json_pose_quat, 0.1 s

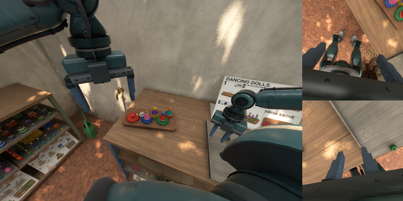R 232 -420 124, -5 13 -99, -89 -46 -2, 36. L 352 -14 377, 0 0 -100, 0 -100 0, 110. Base. Camera 108 -33 550, 72 -30 -62, -39 -92 0
{"right": {"position": [0.232, -0.420, 0.124], "rotation": [0.045, -0.854, 0.516, 0.056], "gripper": 0.036}, "left": {"position": [0.352, -0.014, 0.377], "rotation": [0.000, 1.000, 0.000, 0.000], "gripper": 0.110}, "base": [0.000, 0.000, 0.000]}

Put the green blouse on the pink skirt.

{"right": {"position": [0.182, -0.419, 0.108], "rotation": [0.050, -0.827, 0.556, 0.067]}}
